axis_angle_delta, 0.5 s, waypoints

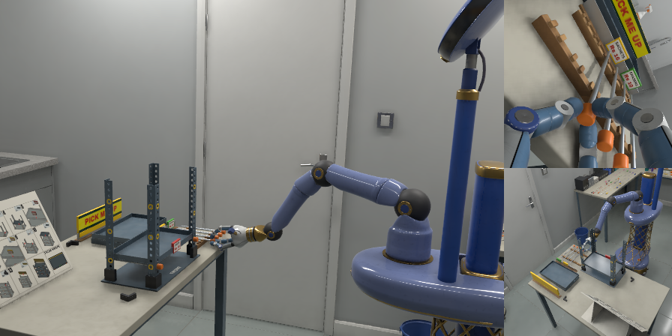R 809 -157 23, 96 3 -28, 17 -86 48, 14, tips 0 -14 147, 11 6 147, -15 9 147. Base. Camera 10 1725 738, 32 -93 -20, -94 -33 3

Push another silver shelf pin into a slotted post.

position: -0.8 0.0 2.0; rotation: 0.03 -1.00 0.00 3.8; gripper: 1.1; thumb: 0.0 2.3 -1.4; index: -2.5 -1.4 -2.0; middle: 2.8 -1.7 -2.0
base: 0.0 0.0 0.0
